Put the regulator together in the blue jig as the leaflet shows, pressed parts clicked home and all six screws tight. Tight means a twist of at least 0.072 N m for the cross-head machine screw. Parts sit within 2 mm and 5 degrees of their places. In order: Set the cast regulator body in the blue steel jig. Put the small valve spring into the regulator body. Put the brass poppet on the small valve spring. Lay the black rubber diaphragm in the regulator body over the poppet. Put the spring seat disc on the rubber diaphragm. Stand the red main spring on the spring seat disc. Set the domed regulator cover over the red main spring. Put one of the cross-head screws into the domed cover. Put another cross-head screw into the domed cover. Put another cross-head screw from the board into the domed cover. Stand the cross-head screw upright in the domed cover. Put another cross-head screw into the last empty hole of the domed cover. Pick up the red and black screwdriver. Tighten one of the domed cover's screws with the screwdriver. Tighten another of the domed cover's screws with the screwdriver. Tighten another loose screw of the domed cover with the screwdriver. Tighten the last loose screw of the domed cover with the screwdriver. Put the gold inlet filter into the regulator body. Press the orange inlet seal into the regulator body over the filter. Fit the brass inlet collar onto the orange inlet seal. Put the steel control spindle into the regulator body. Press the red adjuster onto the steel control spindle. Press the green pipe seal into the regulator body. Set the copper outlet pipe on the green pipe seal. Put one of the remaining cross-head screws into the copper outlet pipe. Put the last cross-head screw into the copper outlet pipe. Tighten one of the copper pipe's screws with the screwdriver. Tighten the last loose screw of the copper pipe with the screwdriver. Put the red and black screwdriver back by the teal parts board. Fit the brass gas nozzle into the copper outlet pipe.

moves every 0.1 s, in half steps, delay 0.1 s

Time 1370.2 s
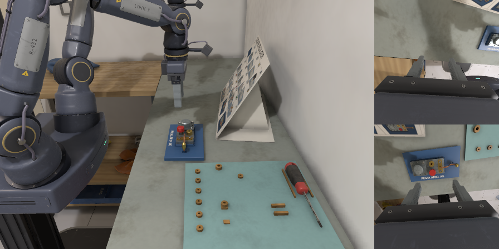C528 R488592447500600500496500400079e428506405 L487572535500600500498500400056e408509533

hold
hold
hold
hold
hold
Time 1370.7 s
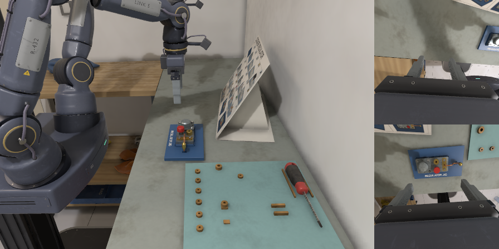C528 R488589450500600500498500400110e427506406 L487572535500600500498500400056e408509533

hold
hold
hold
hold
hold
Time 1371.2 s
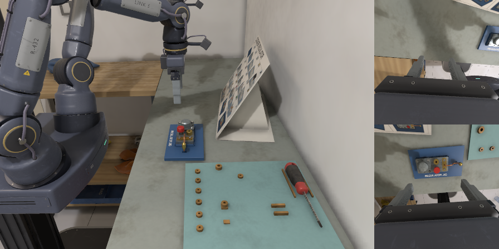C528 R488589450500600500498500400110e427506406 L487572535500600500498500400056e408509533

done
